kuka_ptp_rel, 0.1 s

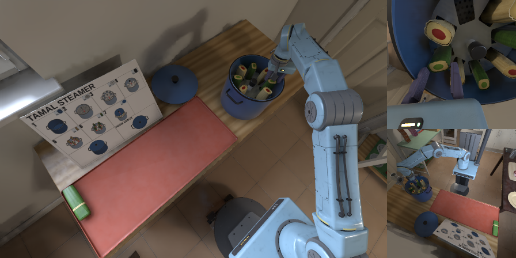R joints 30 59 -17 51 -13 95 -21, 592 -387 1013, -9 10 -99, 78 63 -1, 46. Torso joints 580. Base. Camera 457 237 1655, 23 -30 -93, -65 -76 8

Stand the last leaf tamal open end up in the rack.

PTP_REL {A1 0.07, A2 -0.14, A3 -0.06, A4 -0.69, A5 -0.51, A6 1.10, A7 -0.39}
